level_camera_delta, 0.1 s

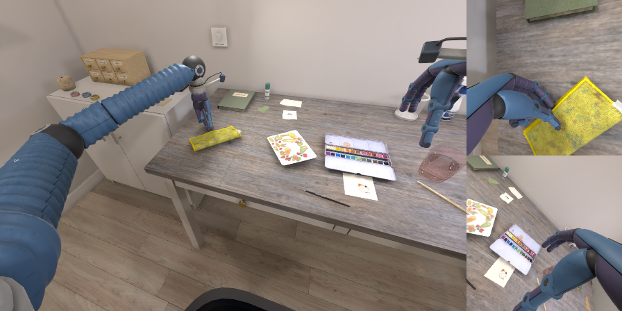R 364 252 348, 0 100 0, 35 0 94, 116, tips 15 -24 140, 24 107 142, 6 107 142, -9 31 71. L -123 485 704, 25 76 -59, 31 -65 -70, 24, tips 15 -22 144, 23 -62 142, 7 -61 142, -9 -32 70. Camera 521, -4 68 73, 100 6 0

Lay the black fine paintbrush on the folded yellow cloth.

R474536501499503501482t500510502i500490500m500490500r500500500 L493482514504500501501t500501499i500500500m499500500r500500500
